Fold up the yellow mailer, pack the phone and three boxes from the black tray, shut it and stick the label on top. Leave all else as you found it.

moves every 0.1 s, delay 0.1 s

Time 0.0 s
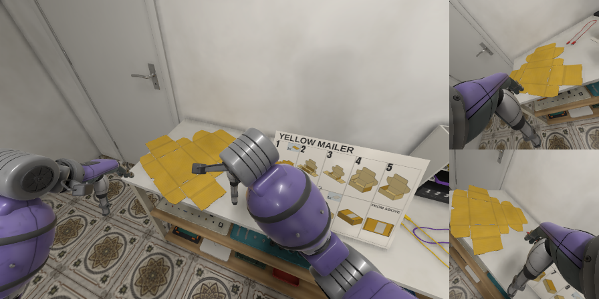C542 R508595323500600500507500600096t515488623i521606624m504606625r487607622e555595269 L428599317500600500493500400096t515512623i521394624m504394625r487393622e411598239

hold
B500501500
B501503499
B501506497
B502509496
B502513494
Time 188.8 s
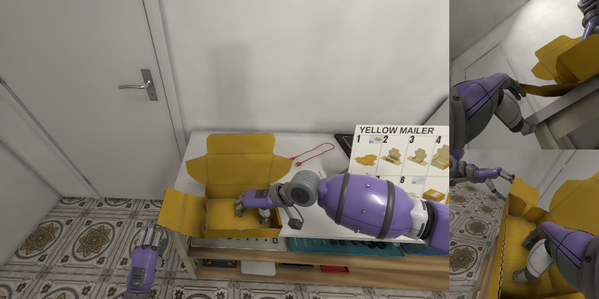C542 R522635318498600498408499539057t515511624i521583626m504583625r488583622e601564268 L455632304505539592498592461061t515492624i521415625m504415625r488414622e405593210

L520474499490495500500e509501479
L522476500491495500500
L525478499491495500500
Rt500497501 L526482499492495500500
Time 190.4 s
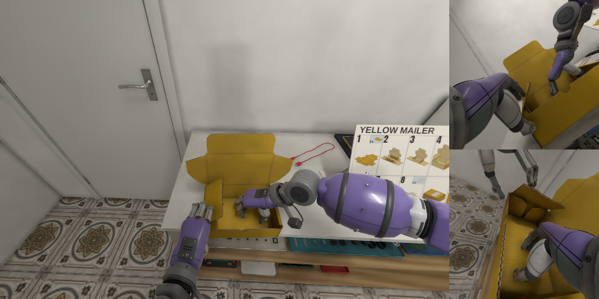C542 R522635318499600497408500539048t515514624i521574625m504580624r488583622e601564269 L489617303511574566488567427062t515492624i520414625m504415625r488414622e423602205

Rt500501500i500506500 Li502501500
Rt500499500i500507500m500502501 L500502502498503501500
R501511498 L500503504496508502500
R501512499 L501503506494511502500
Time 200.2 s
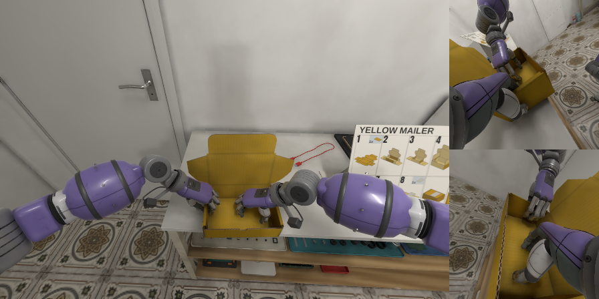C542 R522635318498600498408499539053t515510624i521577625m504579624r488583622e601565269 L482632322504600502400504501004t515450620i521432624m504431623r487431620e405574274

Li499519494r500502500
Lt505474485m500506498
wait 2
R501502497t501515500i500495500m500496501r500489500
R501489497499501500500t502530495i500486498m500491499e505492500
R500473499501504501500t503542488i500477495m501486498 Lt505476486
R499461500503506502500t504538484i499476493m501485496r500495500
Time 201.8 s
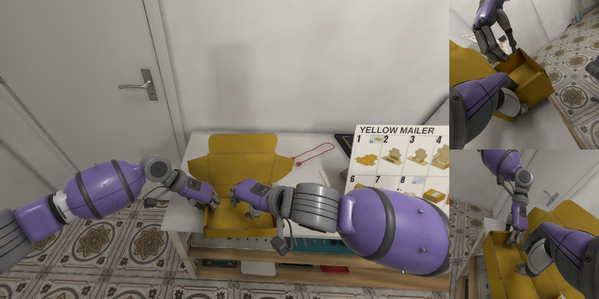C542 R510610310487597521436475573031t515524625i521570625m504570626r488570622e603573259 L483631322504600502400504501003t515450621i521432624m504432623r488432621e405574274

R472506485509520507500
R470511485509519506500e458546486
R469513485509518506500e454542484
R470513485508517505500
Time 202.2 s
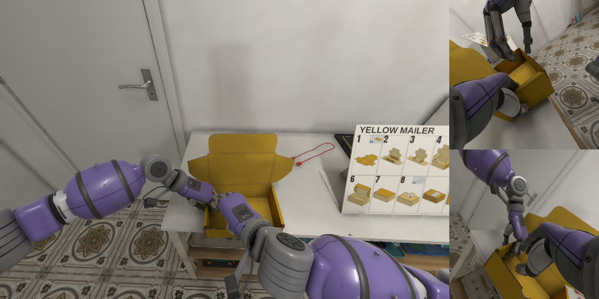C542 R497612304486591538463459584031t515524625i521570625m504570626r488570622e585593253 L483632322504600502400504501003t515450621i521432624m504432623r488432621e405574274

R482509491505510503500 Lt504475486m501509497r500504498
R493504496
hold
Lr500506498
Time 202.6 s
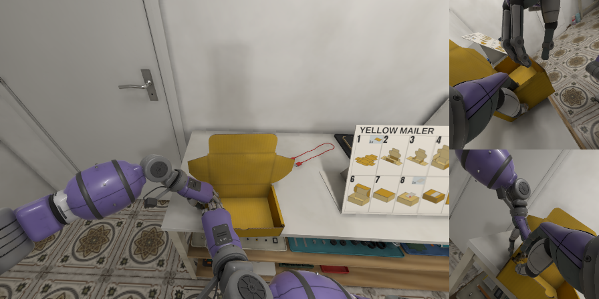C542 R491614301487588545476453585031t515524625i521570625m504570626r488570622e578599250 L483632322504600502400504501003t515450621i521432624m505432623r488432620e405574274

R500502501 L499507499
R501507503
R501512505
R500509509
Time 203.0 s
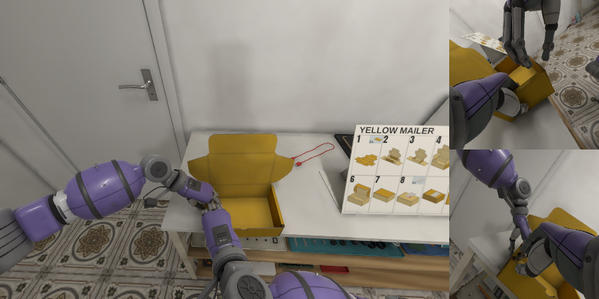C542 R491616301487588545475453585031t515524625i521570625m504570626r488570622e578599249 L483632322504600502400504501003t515450621i521432624m505432623r487432620e405574274

R500505513
R500505510
R501508505
R501507503 Lm500509496
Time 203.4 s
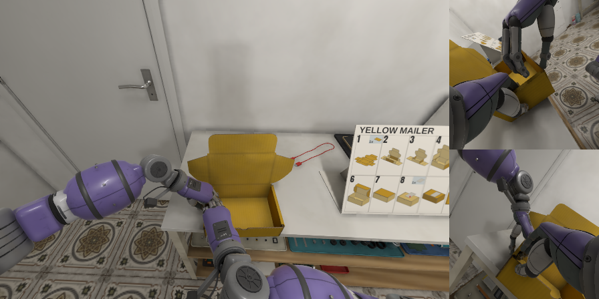C542 R491619305487588545475453585033t515522625i521570625m504570626r488570622e578599250 L483632322504600502400504501003t515450621i521432624m505432623r487432620e405574274

Rt500502499
Rt500503499
Ri501500500
R501504502t500504499 Lt504478488i500517495
R501507502 Lt502485493i500513497m500506497r501505498
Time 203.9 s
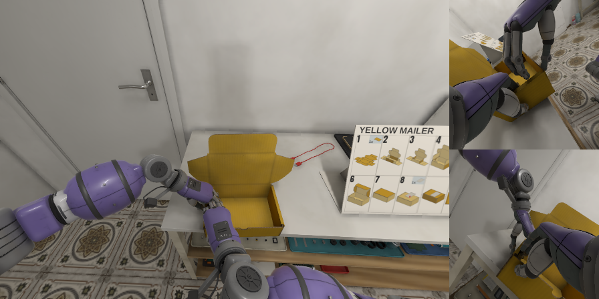C542 R491620305486588546475452585033t515522624i521570625m504570626r488570622e578599250 L483632322504600502400504501003t515450621i521432624m505432623r487432620e405574274

R501509502e501499502 Lt501491496i500508498m500504498r500503499
R502512502t499505500i500499500 Lt501494498i500505499m500501499r500502499
R502513502 Lt501496499i500503500m499500500r500501500
R502515503 Lt501497499i500502500m500499501r501500500
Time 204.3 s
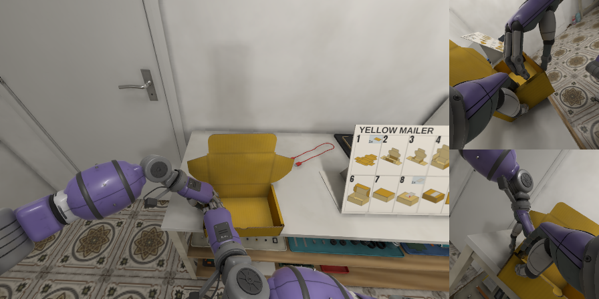C542 R491620305485587547476451584032t516524624i521572625m504570626r488570622e579598250 L483632322504600502400504501006t515452622i521431624m504431622r487432620e405574274

R502517503 Lt501498499m500498501r500499501
R503518503i500496501 Li500503499m500500501
R503519504t498503500i500495501 Lt501498500m500498502
Ri499493501 Lt500499500i500502499
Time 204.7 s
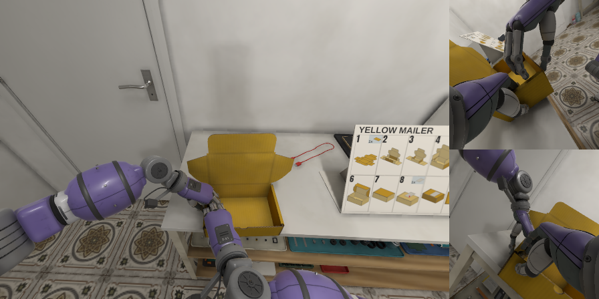C542 R491621305484586548476449583032t516525624i522573626m504570626r488570622e580599249 L483633322504600502400504501007t515452622i521431624m504430624r487431621e405574274

Rt498502500i499493500 Li500502500
R499506503t499500500i500497500
Ri500502500 Lt501499500
Ri500503500
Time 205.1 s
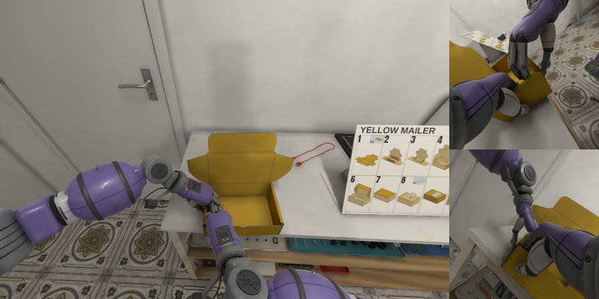C542 R492626305487588545475453585028t514526625i521568626m504570626r488570622e580599248 L483633322503600502400503501009t515453623i521431625m504428625r487431621e405574274

Rt500499499
hold
R500500500
hold
R500499499t501499501 L501500499i500501500
hold
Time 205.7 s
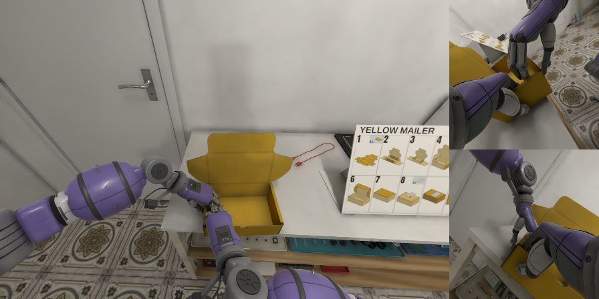C542 R492625305487588545475453585030t514525624i521570626m504570626r488570622e580599248 L483633321503600502400503501009t515453623i521431625m504428625r487431621e405574273

L500501499
hold
hold
R503494498t500495500i500505500m500504500r500505500 Lt500499500i500501500
R506486497t500490500i500510500m500510500r500511500 Lt500501500i500501500
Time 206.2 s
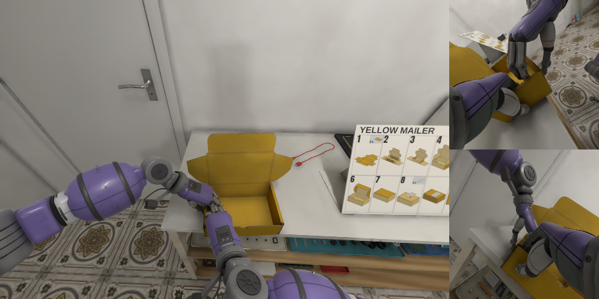C542 R492625305487588545475453585032t515524625i521570626m504570626r488570622e580598248 L483633321503600502400503501009t515453623i521431625m504428625r487431621e405574273

R507478497t500488500i500512500m500512500r500512500 Li500499500m500499500r500499500
R507472498e505493509 L500500500t500502500i500498500m500498500r500498500
R508473502498497499500 L500498500t500503500i500497500m500497500r500497500
R512476507495493497500 L500494500t500503500i500497500m500496500r500496500
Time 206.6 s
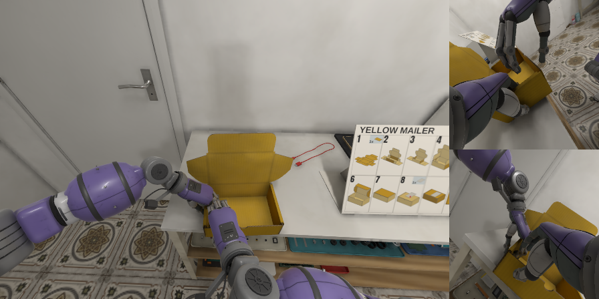C542 R495615303486588545475453585055t515512625i521582626m504582626r488582622e583595251 L483633321503600502400503501012t515455623i521429625m504427625r487430621e405574273

R518486512492488495500 L501482499t500515501i500491500m500492500r500491500
R524493517489483493500 L501470497t500523501i500489500m500490500r500490500
R526499518488481492500 L500464495500499500500t500521501i500493500m500494500r500494500
R525501518487481493500 L498465495499497499500t500513500i500498500m500499500r500499500
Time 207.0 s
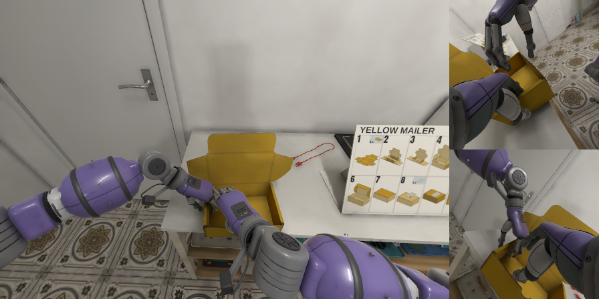C542 R504610309487594530454467583057t515511625i521583626m504583626r488583622e597580259 L483624320503600502400503501039t515472625i521419625m504418625r487420621e402570274

R525505519487481493500 L492472497496490497500t500506500i500502500m500503500r500502500
R526508519487481493500 L484480499493483494500i500504500m500504500r500504500
R526512517487482493500 L478487500492478493500i500504500m500504500r500504500
R525514516488483494500 L475490501491475492500i500505500m500504500e475486476
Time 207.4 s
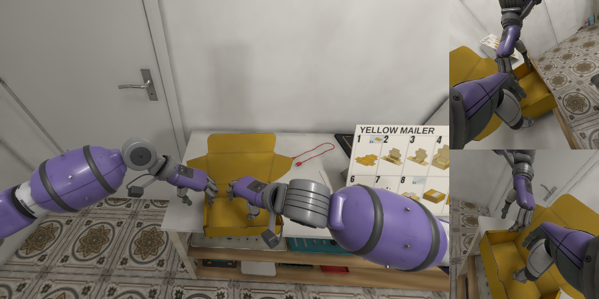C542 R515613316493599509430489570057t515511625i521583626m504583626r488583622e604564264 L479612319509599497402509482046t515481625i521421625m504420625r487422621e394565268

R518521512492488496500 L476492501491474492500m500504500e476484475
R510528507495493498500 L476492501491473491500
R503534502 L478492503491474492500
R500535500e493512501 L481491506491475492500
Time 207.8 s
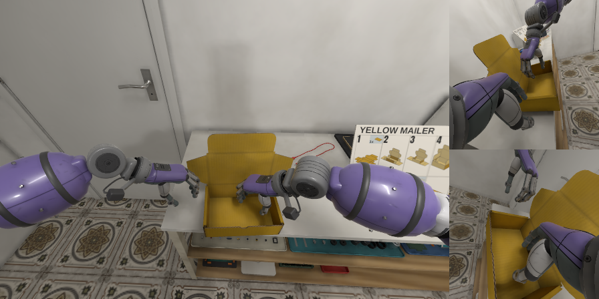C542 R521623320497600497419500559057t515511625i521583626m504583626r488583622e603564266 L469608319525596490419515444042t515481625i521425625m504424625r487424621e385559257

R500529500500500499500 L487492511491475492500
R500523500 L490493516491474492500
R499518500 L492493518491474492500
R499515500 L493493518492475492500
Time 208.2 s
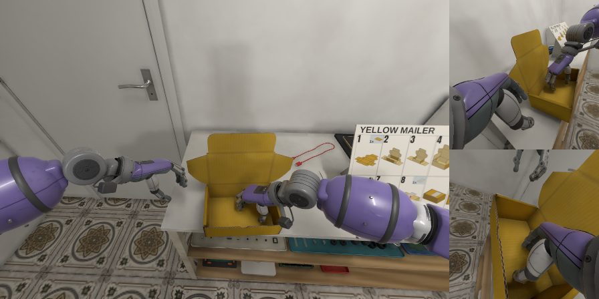C542 R521633320498600497419501559057t515511625i521583626m504583626r488583622e601566267 L464605323538592489443514419042t515481625i521425625m504425625r487424621e383556254

R501511498 L496496512495484495500
R502511498
hold
Rt500501500i500501500m499503501 L500500501
